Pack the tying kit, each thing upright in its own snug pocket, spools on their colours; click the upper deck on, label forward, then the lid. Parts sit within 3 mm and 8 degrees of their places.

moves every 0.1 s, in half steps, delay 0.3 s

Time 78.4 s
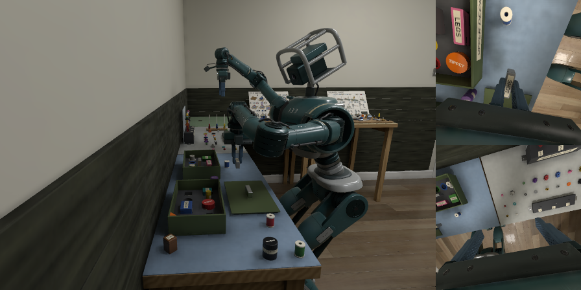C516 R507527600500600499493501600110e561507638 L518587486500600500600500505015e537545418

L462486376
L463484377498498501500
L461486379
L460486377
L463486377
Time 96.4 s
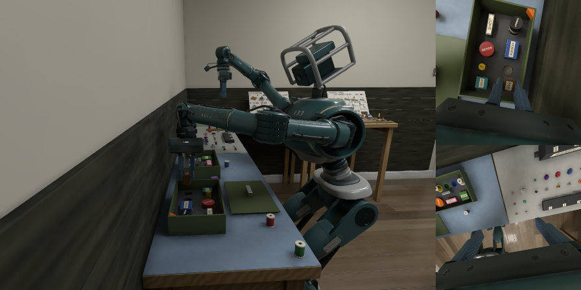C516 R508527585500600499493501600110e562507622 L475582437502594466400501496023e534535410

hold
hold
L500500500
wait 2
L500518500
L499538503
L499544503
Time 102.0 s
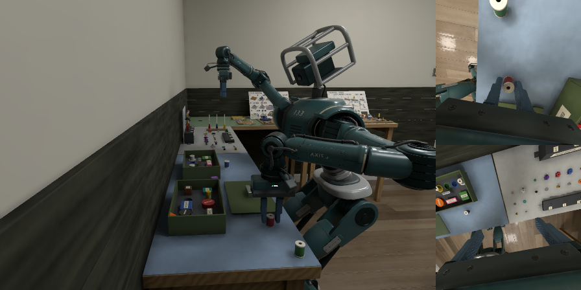C516 R508527585500600499493501600110e562507622 L537600401500600500400500497023e605549372

L498496501
L495474508
L487450517
L467440546
L447444574500498500500
L434460592e386464516
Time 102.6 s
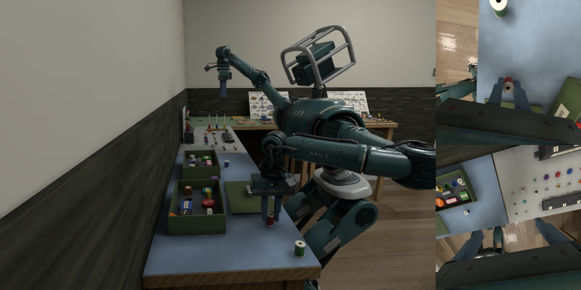C516 R508527585500600499493501600110e562507622 L536597401500600500400500497022e604549372

L429474599500496500500
L429482599
L428486600
L428488600501498502500
L428488600501496502500e399472569
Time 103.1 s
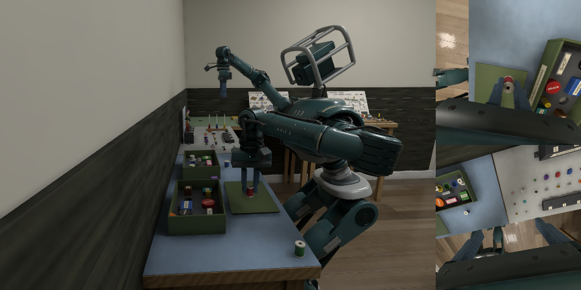C516 R508527585500600499493501600110e562507622 L522585421500600500400500495022e579541375

L428486600e408472575
L428486600501498502500e413480584
L428488600501498502500e420484591
L426488601501498502500e427488599
L426490601501496502500e435488605
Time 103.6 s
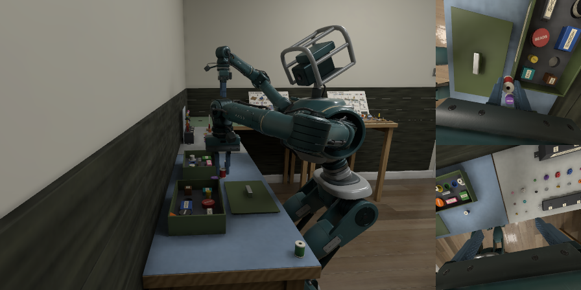C516 R508527585500600499493501600110e562507622 L502581448501600500400501493022e550534392

L428494598
L434502587501498502500
L446510573
L464518545
L481522519
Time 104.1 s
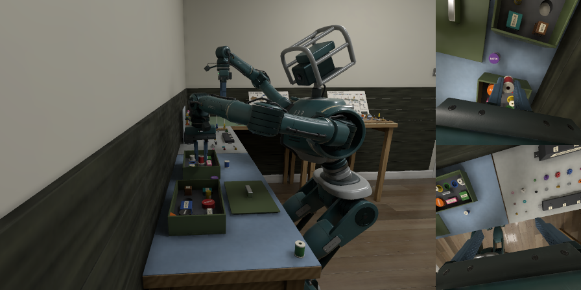C516 R508527585500600499493501600110e562507623 L482578475501600500400501490022e530531419

L492516502
hold
hold
hold
hold
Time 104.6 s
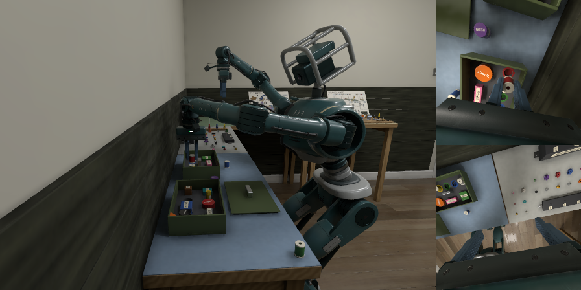C516 R508527585500600499493501600110e562507623 L474582486501600501401501490022e525533433

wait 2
L500518500
L499538498
L499546498
L499540498
L500530500
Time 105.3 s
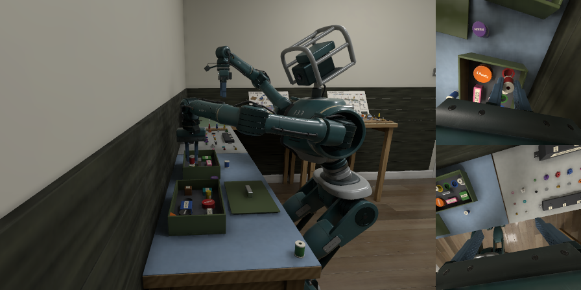C516 R508527585500600499493501600110e562507623 L474585486500600501400501490022e525534432

L500518500e500500500
L500514500
L500510500
hold
L500502500
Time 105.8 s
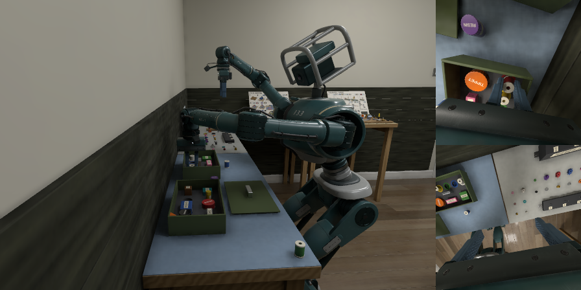C516 R508527585500600499493501600110e562507623 L473593485500600501401500490022e525538432

hold
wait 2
L500508500
L500514500500498500515
L500510500498498501507
hold
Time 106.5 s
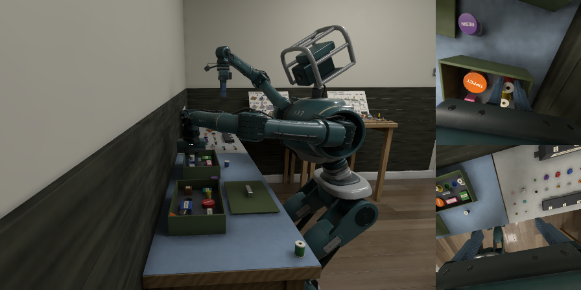C516 R508527585500600499493501600110e562507622 L473594486500600501401500490022e525538431

L500500500
L500496500
L500472500
L502446499502502499500
L513436490500508500500
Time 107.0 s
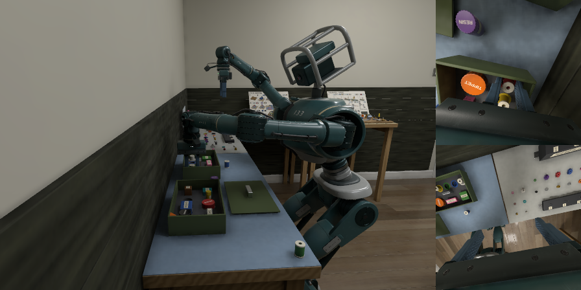C516 R508527585500600499493501600110e562507622 L473596486500600500401500489029e525539432

L524444478500514500513
L539470464500524500500
L552496452499532498500
L560510445499536498500e530500426
L561512446502536499500
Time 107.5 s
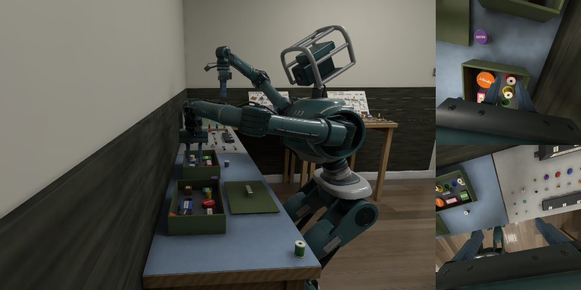C516 R508527585500600499493501600110e562507622 L477583483500600501400500497036e526534428

L556516450502534499500
L550522455499530498500
L533524470499520498500
L518522484499510498500
L506514494
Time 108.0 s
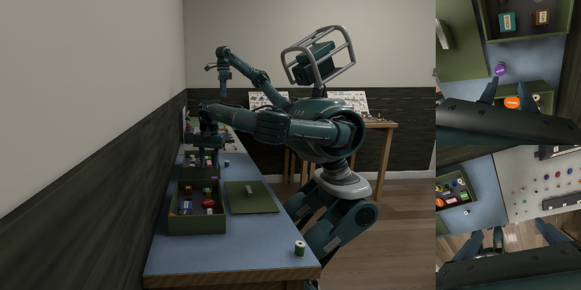C516 R508527585500600499493501600110e562507623 L493586469499600501404499529042e535535409

L502506499
L500502500500500500500
hold
hold
hold
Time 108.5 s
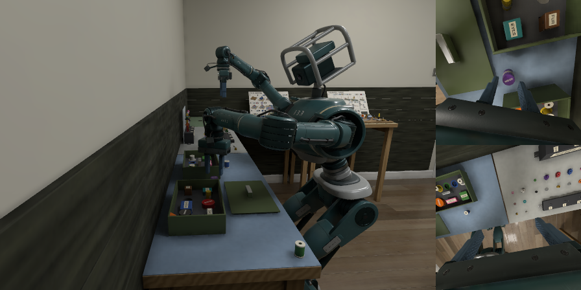C516 R508527585500600499493501600110e562507623 L496590466500600500407500536042e538537404

L500522500
L498542501
L500544500
L500528500
L500514500
hold
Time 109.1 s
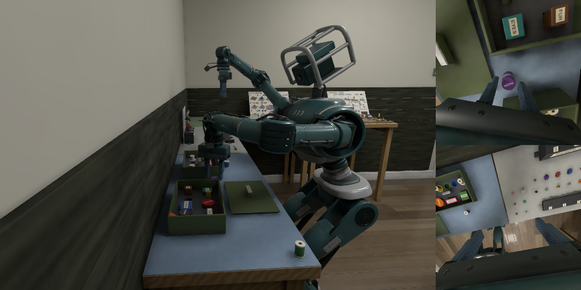C516 R508527585500600499493501600110e562507623 L496596466500600500407500536042e537539404

hold
L501500502500500500477
hold
L500500500
hold
hold
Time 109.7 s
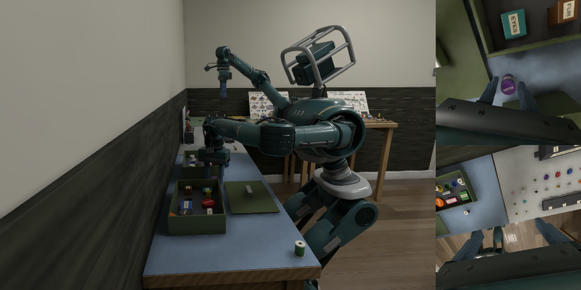C516 R508527585500600499493501600110e562507623 L496598466500600500407500536041e537541404

hold
L500496500
L500474500
L498448497500502500500e504470500
L489428481500508500500
L479426461500518500500
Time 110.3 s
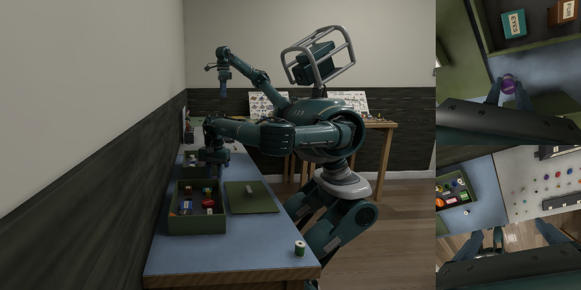C516 R508527585500600499493501600110e562507623 L496598466500600500407500536028e537541404

L468444444500526500500
L461470432500532500500
L455488427500534500500
L457496426500534500500
L458498427498534501500
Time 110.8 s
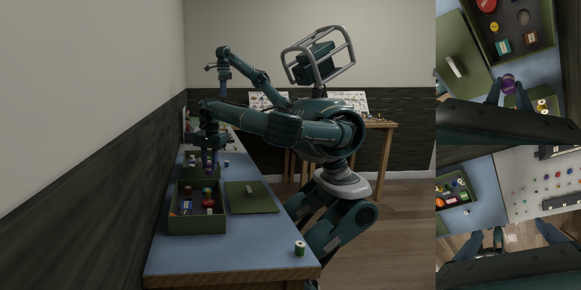C516 R508527585500600499493501600110e562507623 L491581456500600501413500549028e540535402

L459500429498534501500
L459504433500532500500e502502496
L466504441500530500500e500496500
L477506458498520501500
L485506476498512501500
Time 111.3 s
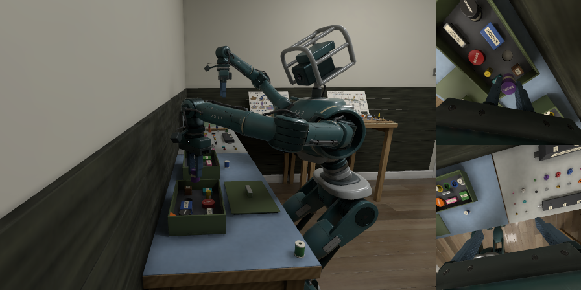C516 R508527585500600499493501600110e562507623 L480580437500600501433499574028e543536398

L494504490
L498502497
hold
hold
hold
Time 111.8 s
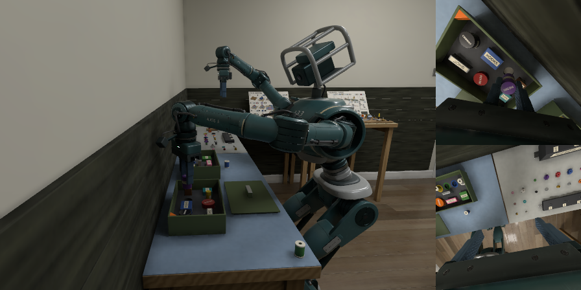C516 R508527585500600499493501600110e562507622 L476582428500600501443500582028e543537398

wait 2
L501518502e499498498
L499538503
L500546500
L500542500
L500528500
L500518500
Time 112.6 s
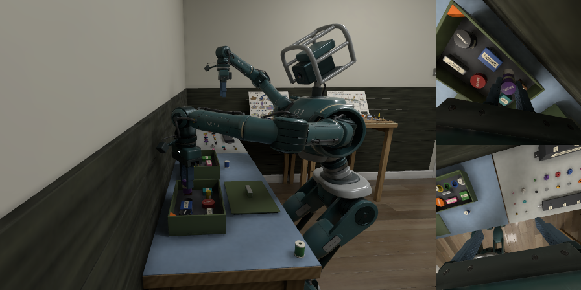C516 R508527585500600499493501600110e562506623 L476587429500600500443500582028e543537398

L500512500
L500510500
L500506500
hold
hold
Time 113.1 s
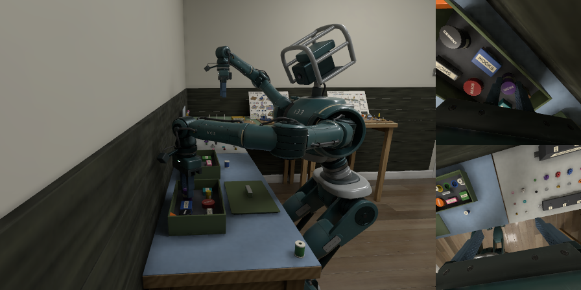C516 R508527585500600499493501600110e562506623 L476593429500600500443500582028e543540397

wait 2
L500508500
L500514500500500500514
L502512499500500500507
hold
L500500500
L498494501
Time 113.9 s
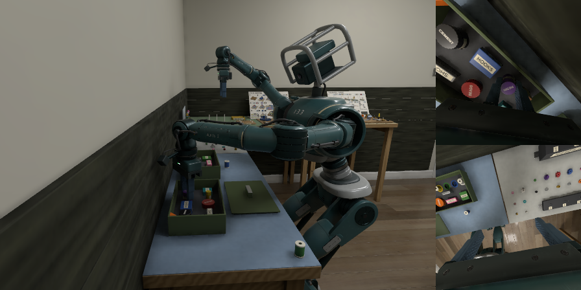C516 R508527585500600499493501600110e563506623 L476596429500600500443500582028e543542397

L500468500
L505442497500502500500
L528432476500506500500
L554438453500510500500
L579464433500514500500e575490435
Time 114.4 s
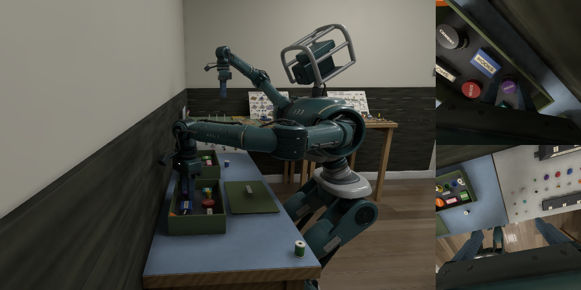C516 R508527585500600499493501600110e562506623 L476593429500600500443500582035e543541397

L593492422499516498500e591502430
L599510416501518497500e607512433
L599518416501518497500
L602520417499518498500
L602518417500518500500
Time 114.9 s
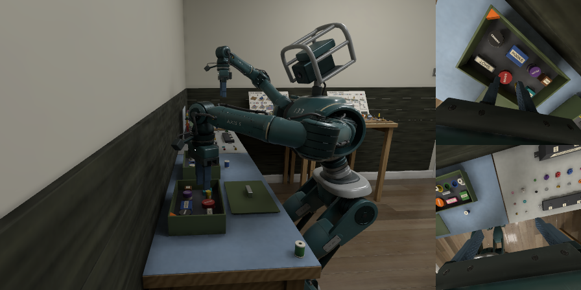C516 R508527585500600499493501600110e563505623 L492581416499600500452500588035e559537384

L601520415502518499500
L599520416501518497500
L599518416499518498500
L597518417499516498500
L590516424499514498500
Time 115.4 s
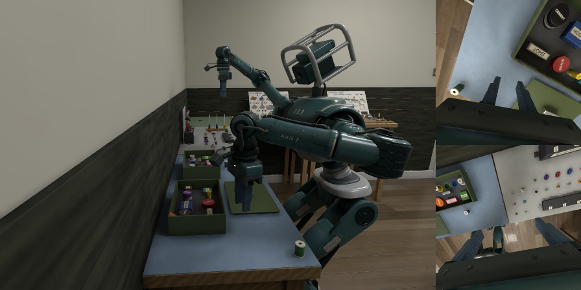C516 R508527585500600499493501600110e563506623 L519586393499600501467499594035e590544373

L575514438499514498500
L553510456500510500500
L533506470500506500500e531512509
L515502486
hold
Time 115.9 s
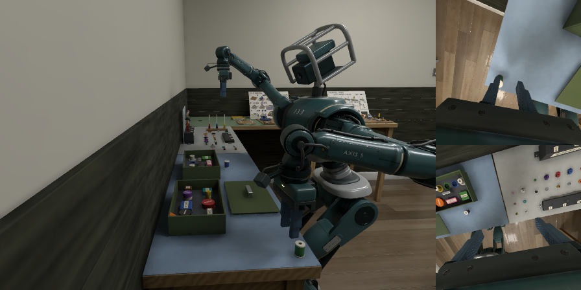C516 R508527585500600499493501600110e563506623 L544591373500600500482500598035e617549374

hold
hold
hold
L498522504
L497542507
L498542504
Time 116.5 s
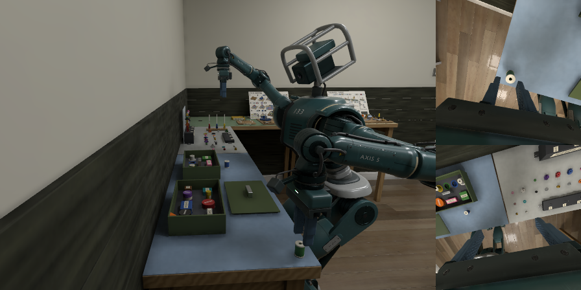C516 R508527585500600499493501600110e563506623 L549591370500600500484500599035e621551375

L498528501
L500514500
L500504500500500500478
hold
L500500500
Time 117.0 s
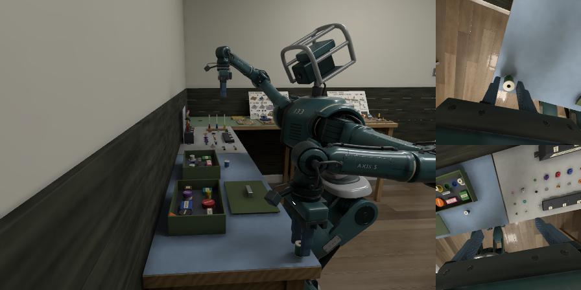C516 R508527585500600499493501600110e563506623 L548599371500600500484500599035e622550375

hold
hold
hold
L499496503
L494474513500502500500
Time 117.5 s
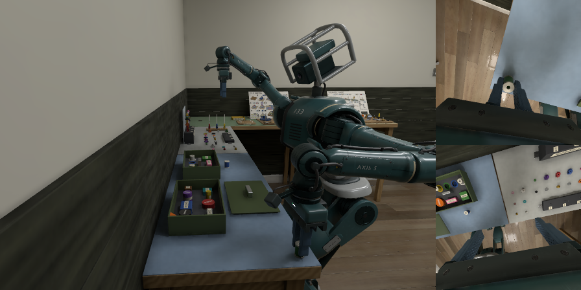C516 R508527585500600499493501600110e563506623 L548600371500600500484500599022e622550375

L484452528500504500500
L465450561500508500500
L450460594500510500500
L441472611500512500500
L439482615502514499500
L439488615502514499500
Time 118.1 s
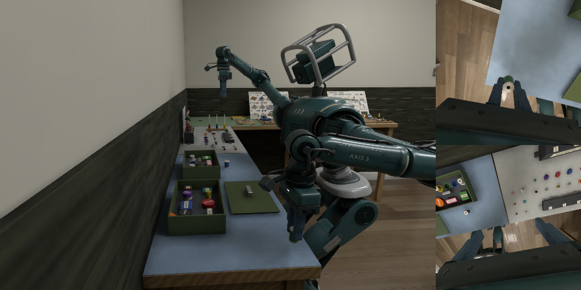C516 R508527585500600499493501600110e562506623 L544592378500600500487500599022e617549374

L439488615500514500500
L440488616500514500500e387470518
L439488615501514502500
L437486616501514502500
L437488616503514501500
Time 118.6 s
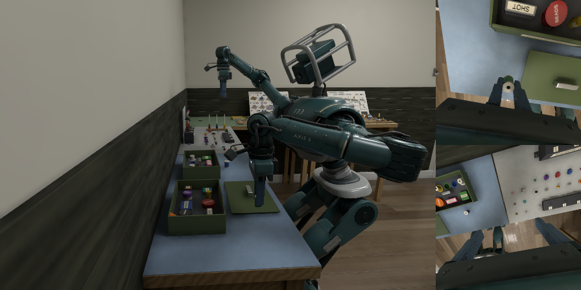C516 R508527585500600499493501600110e562506623 L527586408500600499500501600022e591544373

L437490616503514501500
L439490615501514502500e395476573
L439488615501514502500e401476584
L439486615501514502500e411480589
L439490615500514500500e418484599
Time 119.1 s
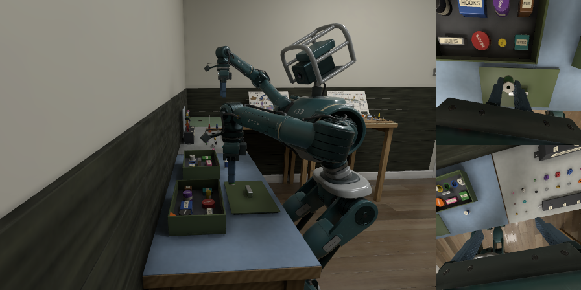C516 R508527585500600499493501600110e563506623 L509583439500600500513500599022e559537384

L436488614501514502500
L436488614501514502500
L438490613501514502500
L439490615501514502500
L438492613501514502500e468494632
